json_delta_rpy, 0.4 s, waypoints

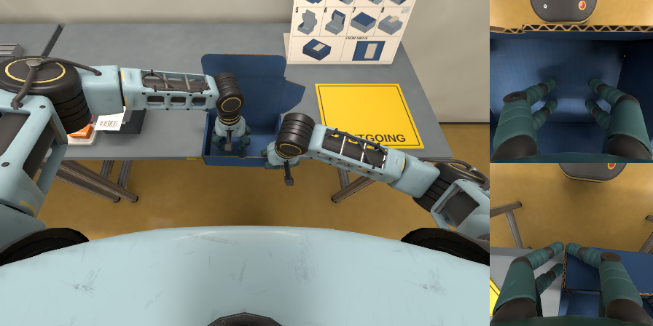R 372 -101 841, 17 2 -98, -10 99 0, 2, tips 19 -18 128, 19 1 125, -19 6 123, -19 -19 129. L 442 40 837, 0 1 -100, 3 100 1, 44, tips 19 32 131, 19 -28 131, -19 -30 131, -19 30 131. Base. Head 0 66. Camera 109 -2 1419, 41 0 -91, 0 -100 0

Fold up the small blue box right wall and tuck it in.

{"right": {"position": {"x": 1.7, "y": 5.1, "z": 0.7}, "rotation": {"roll": 0.1, "pitch": 0.0, "yaw": 0.2}, "grip": 0.04, "thumb": {"thumb_x": -1.0, "thumb_y": 3.0, "thumb_z": 3.4}, "index": {"index_x": 0.0, "index_y": 3.8, "index_z": 6.2}, "middle": {"middle_x": 0.0, "middle_y": 6.1, "middle_z": 7.7}, "ring": {"ring_x": 0.0, "ring_y": -4.0, "ring_z": 2.0}}, "left": {"position": {"x": -0.1, "y": 2.1, "z": -9.4}, "rotation": {"roll": -0.5, "pitch": 0.0, "yaw": -0.1}, "grip": 0.36, "thumb": {"thumb_x": 0.0, "thumb_y": -0.2, "thumb_z": 0.0}, "index": {"index_x": 0.0, "index_y": 3.1, "index_z": -0.3}, "middle": {"middle_x": 0.0, "middle_y": 2.9, "middle_z": -0.2}, "ring": {"ring_x": 0.0, "ring_y": -2.9, "ring_z": 0.0}}, "base": {"forward": 0.1, "left": 0.0, "turn_left": 0.0}}
